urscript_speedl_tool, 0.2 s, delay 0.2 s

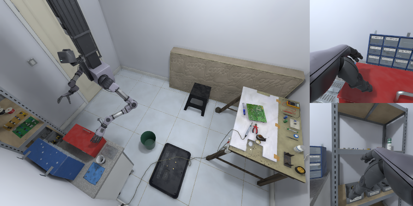R -1192 1225 987, -9 58 -81, -75 -58 -33, 96, tips 15 -12 123, 26 105 124, 5 106 125, -16 106 122, -40 102 103. L -706 1245 540, -71 63 -31, -7 37 93, 84, tips 15 3 125, 25 -96 126, 5 -96 126, -15 -97 122, -38 -95 107. Base. Camera 1419, -6 80 60, 100 7 0

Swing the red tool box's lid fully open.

speedl(in_tool([0.000, 0.000, 0.000, 0.00, 0.00, 0.00]), a=5) # right
rq_move(0) # right
set_thumb([0.000, 0.000, 0.000]) # right
set_index([0.000, 0.000, 0.000]) # right
set_middle([0.000, 0.000, 0.000]) # right
set_ring([0.000, 0.000, 0.000]) # right
set_little([0.000, 0.000, 0.000]) # right
speedl(in_tool([0.107, 0.088, 0.018, -0.01, 0.05, 0.58]), a=5) # left
rq_move(31) # left
set_thumb([0.000, 0.000, 0.000]) # left
set_index([0.000, 0.000, 0.000]) # left
set_middle([0.000, 0.000, 0.000]) # left
set_ring([0.000, 0.000, 0.000]) # left
set_little([0.000, 0.000, 0.000]) # left
set_base([0.000, 0.000, 0.00])
